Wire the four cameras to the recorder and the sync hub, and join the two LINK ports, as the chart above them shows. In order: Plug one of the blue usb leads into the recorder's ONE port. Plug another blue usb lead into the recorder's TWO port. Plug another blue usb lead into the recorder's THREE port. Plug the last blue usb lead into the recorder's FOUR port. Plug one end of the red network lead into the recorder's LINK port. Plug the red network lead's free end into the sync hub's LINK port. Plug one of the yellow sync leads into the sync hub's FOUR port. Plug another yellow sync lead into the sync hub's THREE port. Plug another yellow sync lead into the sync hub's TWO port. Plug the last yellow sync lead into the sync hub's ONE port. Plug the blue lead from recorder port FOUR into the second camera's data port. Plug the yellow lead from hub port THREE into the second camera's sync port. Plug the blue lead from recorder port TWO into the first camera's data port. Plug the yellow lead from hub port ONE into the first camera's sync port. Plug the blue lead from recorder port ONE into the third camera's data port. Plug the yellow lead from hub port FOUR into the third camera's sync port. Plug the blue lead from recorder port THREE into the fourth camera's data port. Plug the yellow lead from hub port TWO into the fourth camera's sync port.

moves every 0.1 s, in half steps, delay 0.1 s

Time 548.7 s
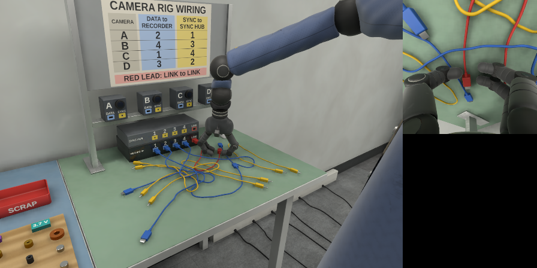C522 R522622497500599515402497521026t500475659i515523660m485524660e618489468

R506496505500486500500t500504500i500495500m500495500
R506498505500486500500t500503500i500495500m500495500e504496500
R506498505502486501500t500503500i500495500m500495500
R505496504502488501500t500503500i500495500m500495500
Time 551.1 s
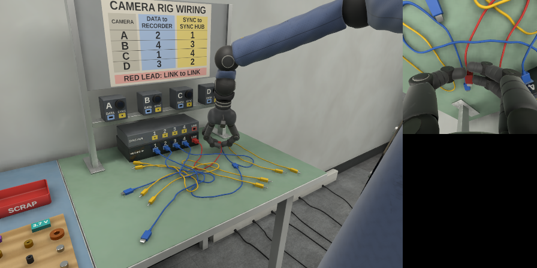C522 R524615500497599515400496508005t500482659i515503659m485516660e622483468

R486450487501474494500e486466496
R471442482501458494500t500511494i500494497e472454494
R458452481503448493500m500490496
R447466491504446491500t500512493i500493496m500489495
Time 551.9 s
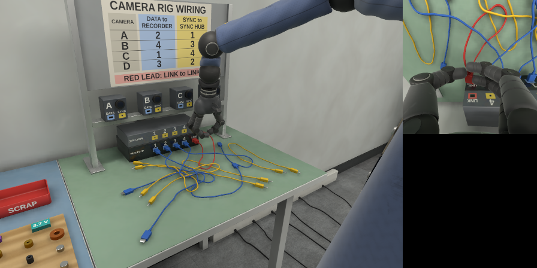C522 R508603502497598517411505455003t500483660i515501659m485515661e607473466

R494498504500498500500m500484492
Rt500519488
R500496496502500501500
Rm500483492
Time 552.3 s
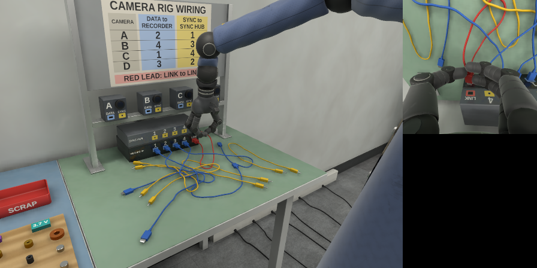C522 R507603502497598517411505454002t500483661i515501658m485515661e606473466

hold
hold
hold
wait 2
R493492506512498497500
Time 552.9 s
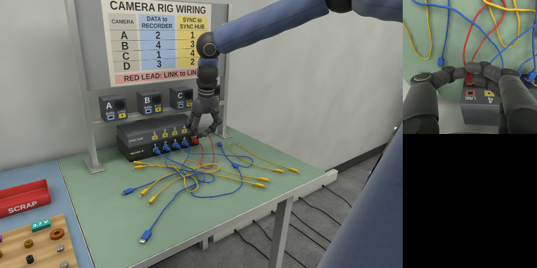C522 R507603502497598518411505454002t500483661i515500658m485515661e606473466

R487490514524496496500e472488494
R484492517519496498500e469492495
R486496516
R490498513
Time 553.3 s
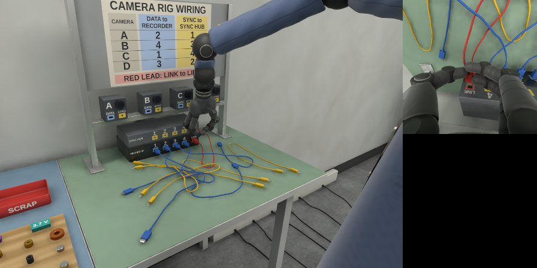C522 R504602506498596528412512453002t500483661i515500658m485515661e601471465

R493498510
R495500506
R494500504
R494500504
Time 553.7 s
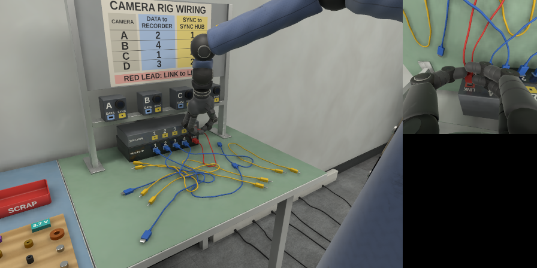C522 R503603508498596528412512453002t500483661i515500658m485515661e600472465

R493498506
R491498509
R493498510
R493498510
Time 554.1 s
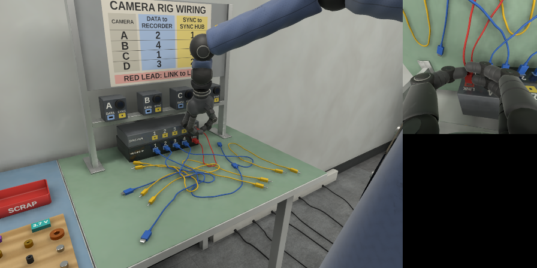C522 R503603508498596529413512453002t500483661i515500658m485515661e599472464

hold
hold
R500500500
R506500492
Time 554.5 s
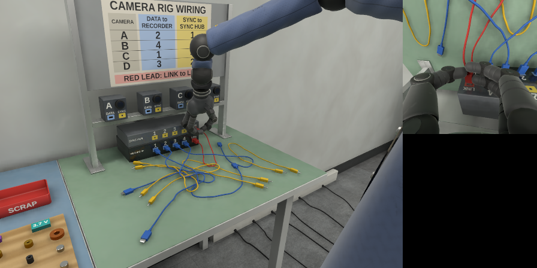C522 R503603508498596529413512453002t500483661i515500658m485515661e600472465

R509500484
R514498480
R512494479
R511494481
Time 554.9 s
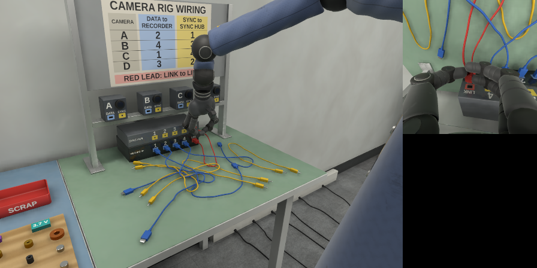C522 R505603506498596529412512453002t500483661i515500658m485515661e602472465

R506496487
R501498494t500515490i500494497m500487494
Rt500512492i500497498m500490495
Ri500497499
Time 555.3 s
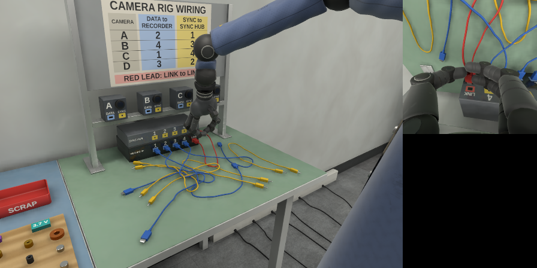C522 R506603504498596529412512453002t500483662i515500658m485514661e603471465

hold
Ri500496498
hold
Rm500490495
Rt500513491m500489495
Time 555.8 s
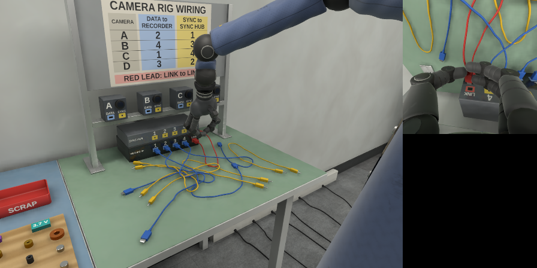C522 R506603504498596528412512453002t500483662i515501659m485514661e603471465

Ri500495497
Rt500514491
hold
R496498500505500494500i500494497m500488494
R489498510514500478500t500515490e413494482
R483496514520498472500t500516489m500487493e386492474
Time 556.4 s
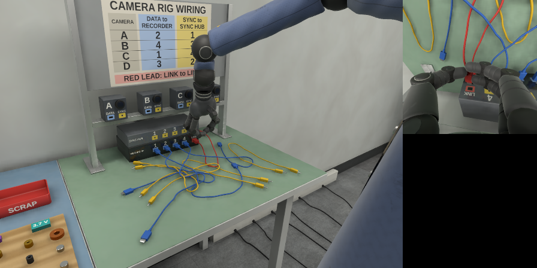C522 R505604506504594532414520454002t500483662i515500658m485514661e595471464

R482494511513498482500t500517488i500493496m500486493
R491494509505500494500t500519487i500491495m500484492
R499498506
R498498505t500520486
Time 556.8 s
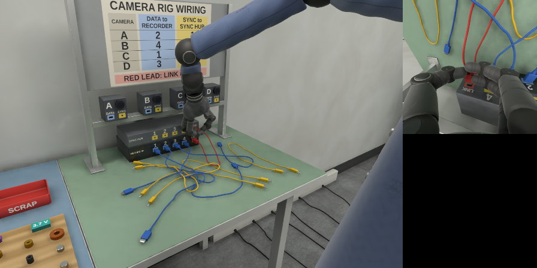C522 R503603508511592538416529454002t500483662i515499658m485514661e586470461

R492498507i500491494m500483491
R490498508
R489498510
R490498513
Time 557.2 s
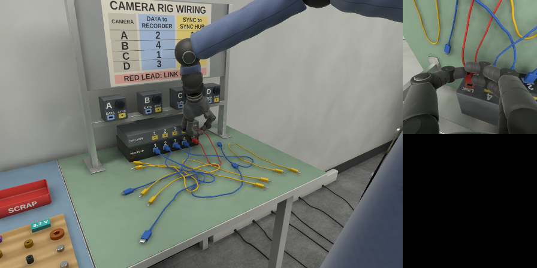C522 R503603508512592538416529455002t500482662i515499658m485514661e585470461

hold
hold
hold
R496500500
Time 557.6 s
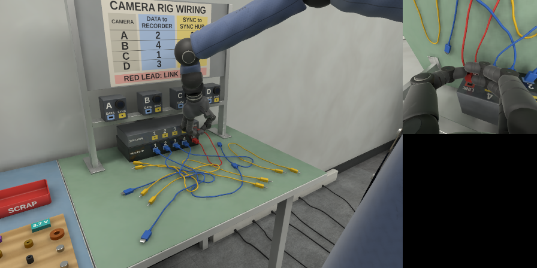C522 R503603508512592538416529455002t500482662i515499657m485514661e585471461

R502500490
R507500484
R511496481
R512490479
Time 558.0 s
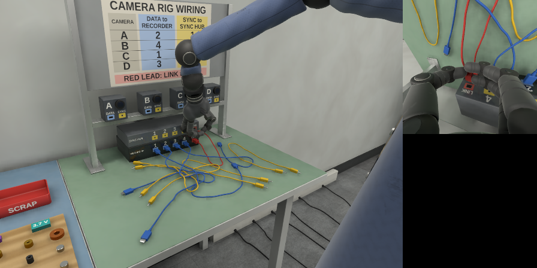C522 R504604507511592538416529455001t500482662i515499657m485514661e586470462

R511492481t500520486i500493495m500484492
R506496487t500516489i500495497m500487494
Rt500513491i500498499m500490496
R499498497m500491496
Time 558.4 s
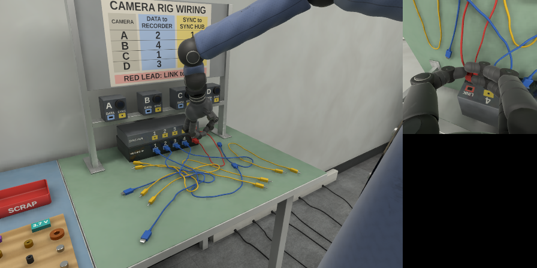C522 R506603504511592538416529455002t500482662i515499658m485513661e589470462

hold
hold
hold
hold
hold
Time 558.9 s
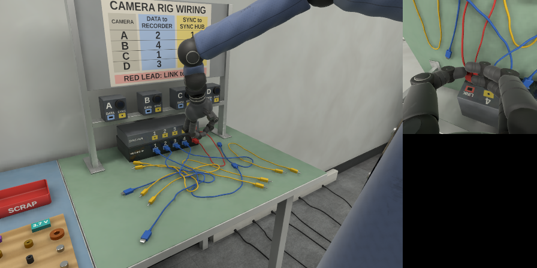C522 R506603504511592538416529455002t500482662i515500658m485514661e589469462

hold
R494498504510502483500e430504481
R489498510519504469500
R480496511515504476500m500490496
R485496513t500515490i500495497m500489495
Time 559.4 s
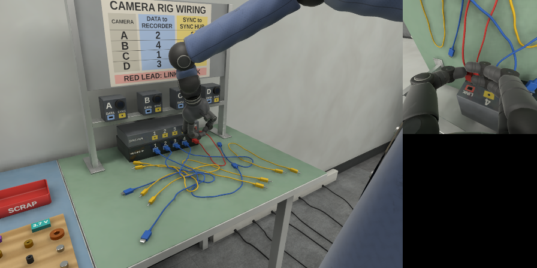C522 R505603506524587544420543458002t500482662i515500658m485514661e573470457

R494496513t500517488i500494496m500487494
R496498509503500499500t500516489i500494497m500488495
R492498507t500513491i500497498m500491496
R490498507m500490496
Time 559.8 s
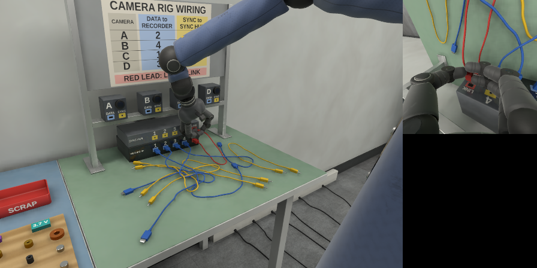C522 R504603509526585546420546460002t500482662i515499658m485514660e571471456

R490500508t500515490i500496498m500489495
R490502508t500517488i500495497m500487494
R492500507t500519487i500494497m500486493
R492498507t500520486i500493496m500485492
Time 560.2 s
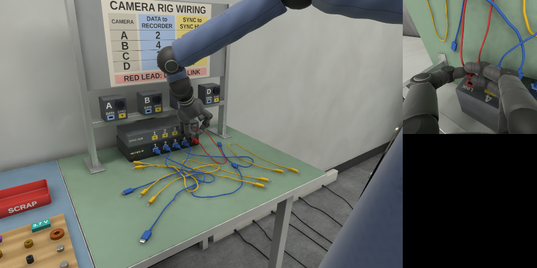C522 R502603510526585546421546460002t500482662i515498657m485514661e569472456

Rt500522485i500492496m500483492
hold
R496496498
hold
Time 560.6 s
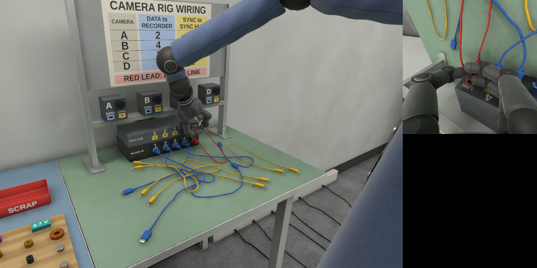C522 R502603511526585546421546460001t500482663i515498657m485514661e569472456

hold
R495498502
R494498504
R492498507
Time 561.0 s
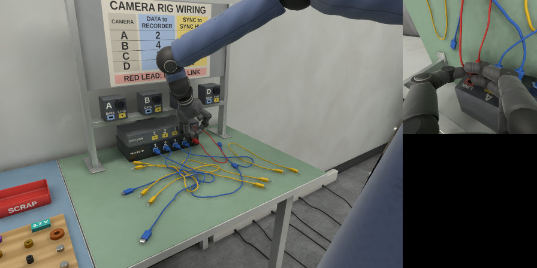C522 R502603511526585546421546460001t500482663i515498657m485514661e569473456

R492498507
R493496506t500519486i500492496
R495494502t500515489i500493498m500499500
Rt500513491i500495499m500502502
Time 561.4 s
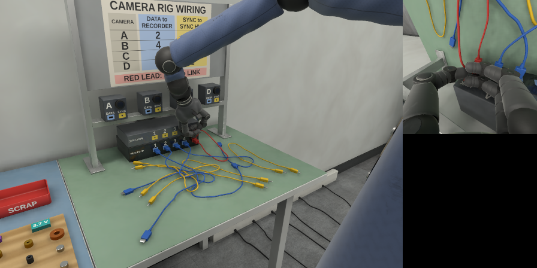C522 R500604513526585546421546460000t500486661i515501656m485500655e568473456

Rt500510493i500496501m500503503
Rt500508494i500498501m500505503
Rt500506495i500499502m500505503
hold
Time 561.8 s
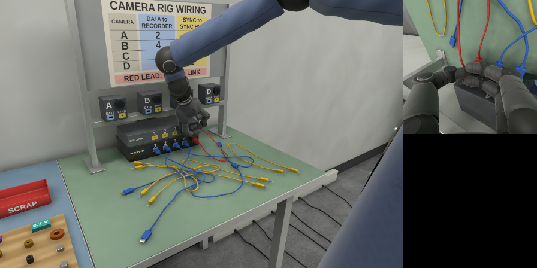C522 R500603513526585546421546460000t500486662i515501657m485501656e568473456

R504492491
R514490480499502502500
R526488472495504506500e538488513
R538486469490504513500e567484522
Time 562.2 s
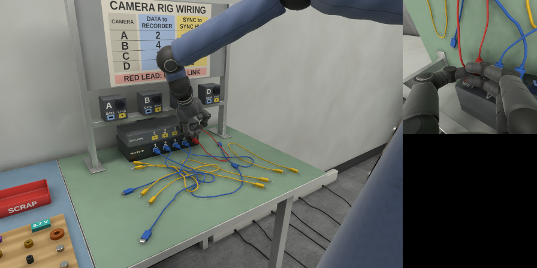C522 R502603511525586545420545460000t500486662i515501657m485505659e573471457

R543486473485506519500e599488530
R543488478482508525500e613498532
R538490484483508523500e600504526
R530492487486506516500
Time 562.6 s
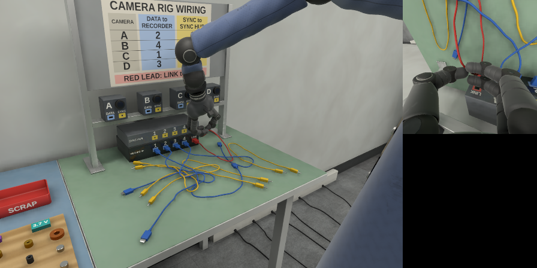C522 R511601505514592536413528460000t500486662i515501657m485505659e595468463

R515494491491504509500
hold
hold
hold
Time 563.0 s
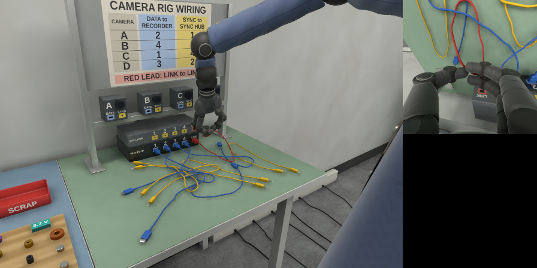C522 R514600504509595531410521461000t500486662i515501657m485505659e600468464

hold
hold
hold
R502498496
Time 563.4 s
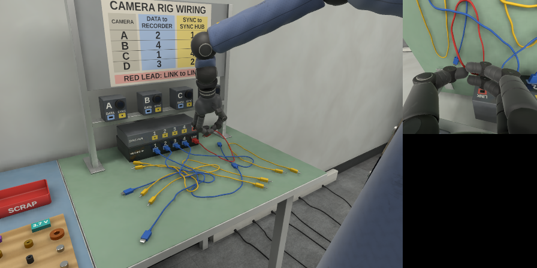C522 R514600504509595530410521461000t500486662i515501657m485505659e601468464

hold
hold
hold
R514508504496506505500
R525522507489512510500
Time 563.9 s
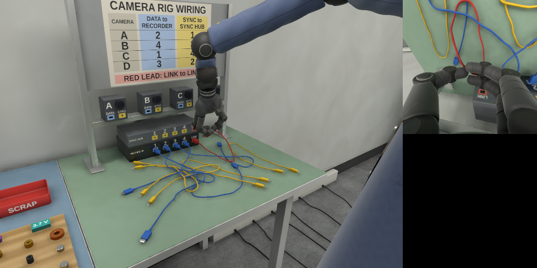C522 R514601504509595530410520461000t500486662i515501657m485505659e603469464

R532536508484518515500
R528544506485520518500
R522550501490512513500e540544509
R517550497495506506500
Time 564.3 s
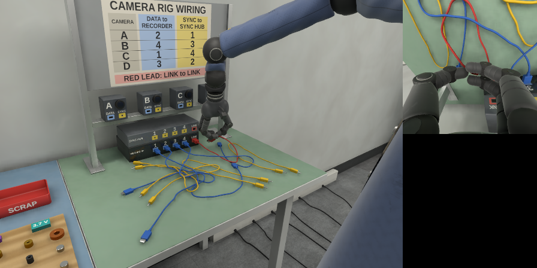C522 R521610506502598519404507472000t500486662i515501657m485505659e613477467

R508538493
R504528491
R503512495t500507495
hold
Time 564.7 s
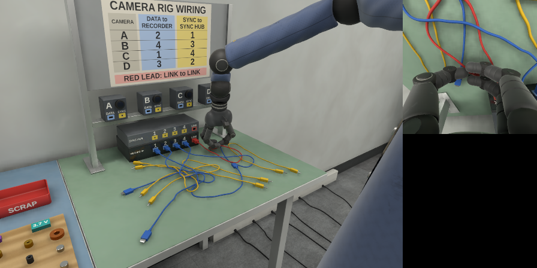C522 R522618505501598518404505473000t500486662i515501657m485505659e614481468

hold
R500498496t500508494
Ri500498501m500499499
Rt500509494
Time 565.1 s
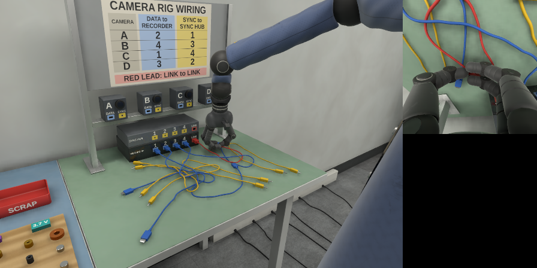C522 R522618505500598518404505473000t500486662i515501657m485505659e615482468

Rt500509493
Rt500510493i500497500m500499499
R499496497m500498499
Ri500496500
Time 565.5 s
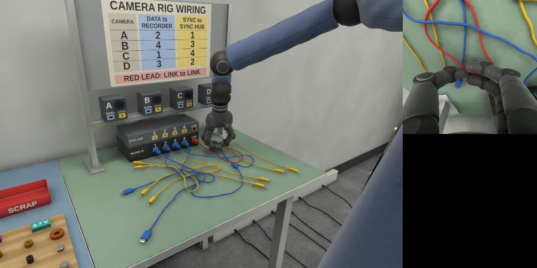C522 R522618505500598518404505473000t500486662i515501657m485505658e615482468

R497496497t500511492
hold
hold
hold
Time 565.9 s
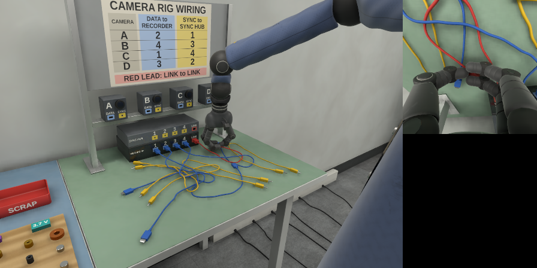C522 R522618505500598518404505473000t500486662i515501657m485503657e615482468

hold
hold
hold
hold
hold
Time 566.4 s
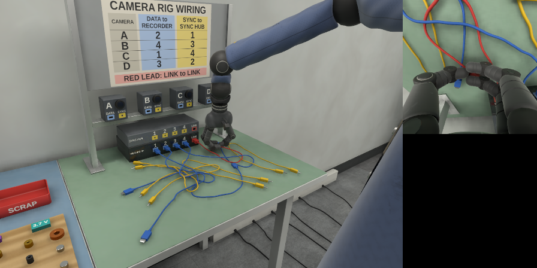C522 R522618505500598518404505473000t500486662i515501657m485503657e615482468

hold
R503498488
R507498479
R510498474
R509496476
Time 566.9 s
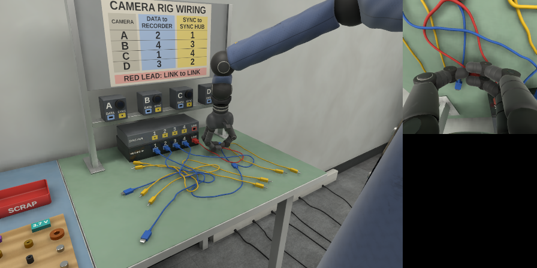C522 R523619502500598518404505473000t500486662i515501657m485503657e617482468

hold
R502498495
hold
R499498497
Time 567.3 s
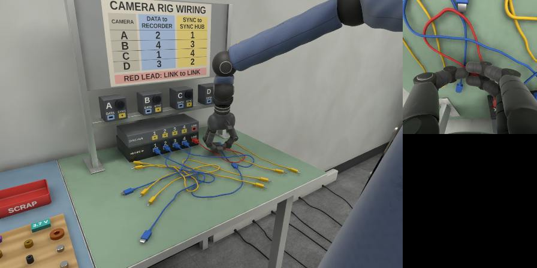C522 R524619500500598518404505473000t500486662i515501657m485503657e617482468

hold
R499496497t500509492i500497500
Rt500503496i500505502m500507502
Rt500494497i500516503m500516503
